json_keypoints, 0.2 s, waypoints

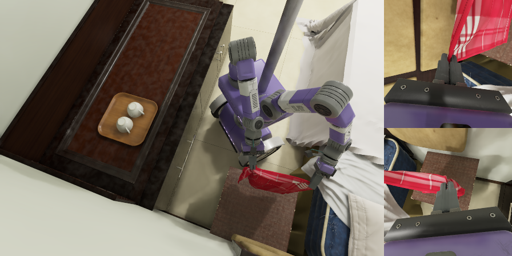R 251 361 394, 27 66 -71, 93 -38 0, 2. L 58 552 393, 64 47 -61, -46 -41 -79, 6. Camera 525 489 1478, -9 -37 -93, -90 42 -8
{"right": {"points": [218.6, 282.7, 478.8, 240.5, 365.6, 394.2, 260.9, 357.3, 394.2]}, "left": {"points": [-18.7, 495.6, 466.9, 51.4, 546.6, 383.0, 63.6, 557.3, 403.8]}}

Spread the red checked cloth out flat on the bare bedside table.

{"right": {"points": [218.5, 282.6, 478.9, 240.6, 365.5, 394.2, 260.7, 357.4, 394.3]}, "left": {"points": [-18.6, 495.7, 466.8, 53.0, 548.0, 385.4, 62.2, 556.1, 401.2]}}
